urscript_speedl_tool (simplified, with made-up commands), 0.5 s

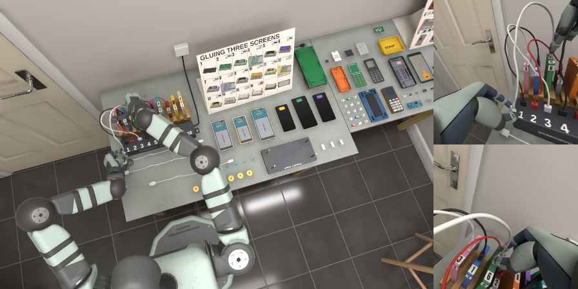R -324 1055 434, -37 93 -6, -20 -2 98, 2, tips 11 28 105, 13 48 106, 5 38 53, -8 36 47. L -352 1127 266, 29 79 54, 88 0 -48, 5, tips 13 -27 104, 14 -51 105, 5 -38 52, -8 -36 47. Base. Camera 1253, 2 96 26, 100 -2 0

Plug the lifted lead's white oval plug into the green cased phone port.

right: speedl(in_tool([-0.001, 0.000, 0.000, 0.00, 0.00, 0.00]), a=5)
right: rq_move(255)
right: set_thumb([0.000, 0.000, 0.000])
right: set_index([0.000, 0.000, 0.000])
right: set_middle([0.000, 0.000, 0.000])
right: set_ring([0.000, 0.000, 0.000])
left: speedl(in_tool([-0.005, -0.055, 0.006, -0.12, 0.00, 0.16]), a=5)
left: rq_move(255)
left: set_thumb([0.000, 0.000, 0.000])
left: set_index([0.000, 0.000, 0.000])
left: set_middle([0.000, 0.000, 0.000])
left: set_ring([0.000, 0.000, 0.000])
set_base([0.000, 0.000, 0.000])
